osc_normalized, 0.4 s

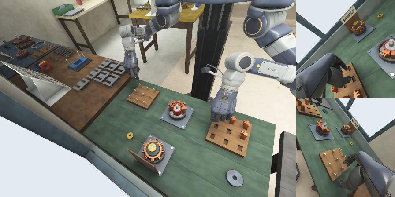R 345 -296 929, 0 0 -100, 87 50 0, 52, tips 15 14 124, 24 81 126, 6 80 125, -10 40 66, -21 39 59. L 419 175 901, 1 6 -100, -100 1 -1, 9, tips 15 -29 124, 16 -63 125, 7 -44 74, -10 -40 66, -21 -40 59. Base. Camera 780 165 1441, -46 -45 -77, -53 83 -17

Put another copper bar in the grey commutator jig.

[0.000, 0.002, 0.001, 0.000, 0.000, 0.000, -0.07, 0.000, 0.000, 0.000, 0.000, 0.000, 0.000, 0.000, 0.000, 0.000, 0.000, 0.000, 0.000, 0.000, 0.000, 0.000, -0.020, 0.402, -0.006, -0.054, 0.008, -0.002, 0.81, 0.000, 0.000, 0.000, 0.000, 0.000, 0.000, 0.000, 0.000, 0.000, 0.000, 0.000, 0.000, 0.000, 0.000, 0.000, 0.000, 0.000, 0.000]
